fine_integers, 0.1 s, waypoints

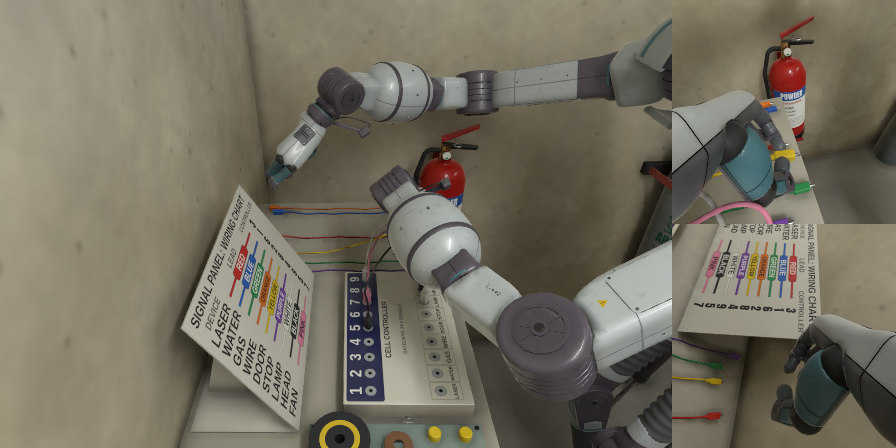R 888 -227 227, 50 -29 -82, 47 88 -3, 8, tips 24 38 133, 26 79 135, 9 54 93. L 516 -221 81, -44 -3 -90, -7 100 -1, 0, tips 24 -43 133, 27 -72 136, 9 -55 80. Base. Camera 703 747 761, 5 -83 -56, -100 -4 -3
88783,-22705,22717,6041,24712,-2294,844,2436,3761,13318,2608,7871,13531,872,5419,9279,51551,-22084,8131,854,-26794,286,0,2400,-4306,13301,2683,-7213,13571,878,-5467,7984,0,0,0

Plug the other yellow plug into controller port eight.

87486,-22867,17031,4002,23866,-1676,974,2436,3775,13312,2596,7856,13531,871,5424,9294,51806,-20356,14178,-973,-29342,-4,43,2575,-5726,12595,2961,-5860,12827,879,-5571,7885,-3,23,8
